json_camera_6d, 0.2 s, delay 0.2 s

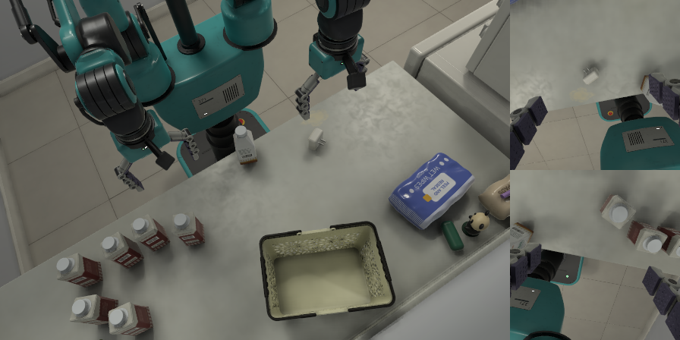R -183 3 720, 12 45 88, -85 51 -15, 116. L 157 -143 719, 12 45 88, -85 51 -15, 116. Camera 884, -12 -46 -88
{"right": {"position": [-0.183, 0.003, 0.720], "rotation": [0.512, 0.734, -0.446, -0.851, 0.505, -0.146], "gripper": 0.116}, "left": {"position": [0.157, -0.143, 0.719], "rotation": [0.512, 0.734, -0.446, -0.851, 0.505, -0.146], "gripper": 0.116}}

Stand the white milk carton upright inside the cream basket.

{"right": {"position": [-0.183, 0.004, 0.720], "rotation": [0.512, 0.733, -0.447, -0.851, 0.504, -0.147], "gripper": 0.116}, "left": {"position": [0.096, -0.141, 0.763], "rotation": [0.424, 0.770, -0.477, -0.897, 0.429, -0.105], "gripper": 0.086}}
